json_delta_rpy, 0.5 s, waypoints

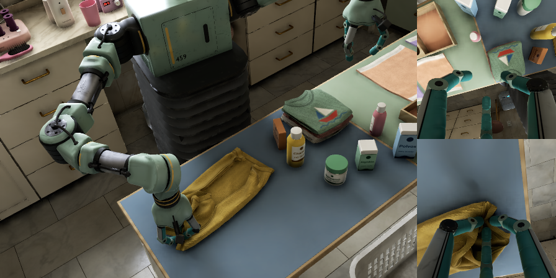R 562 -275 834, 0 0 -100, -63 -77 0, 14, tips 0 -14 143, 13 8 144, -13 7 144. L 438 342 1069, 0 0 -100, 34 -94 0, 60, tips 0 38 147, 33 -19 147, -33 -19 147. Base. Camera 1143 -354 1704, -68 23 -70, 43 89 -12

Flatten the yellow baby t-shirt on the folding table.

{"right": {"position": {"x": -0.6, "y": 1.8, "z": -1.7}, "rotation": {"roll": 0.0, "pitch": 0.1, "yaw": 0.0}, "grip": 0.07, "thumb": {"thumb_x": 0.0, "thumb_y": 1.1, "thumb_z": -0.2}, "index": {"index_x": -5.7, "index_y": -3.2, "index_z": -2.5}, "middle": {"middle_x": 5.4, "middle_y": -2.7, "middle_z": -2.9}}, "left": {"position": {"x": 0.6, "y": -0.1, "z": -0.3}, "thumb": {"thumb_x": 0.0, "thumb_y": 0.1, "thumb_z": 0.0}, "index": {"index_x": 0.1, "index_y": -0.6, "index_z": -0.1}, "middle": {"middle_x": -0.1, "middle_y": -0.1, "middle_z": -0.1}}}
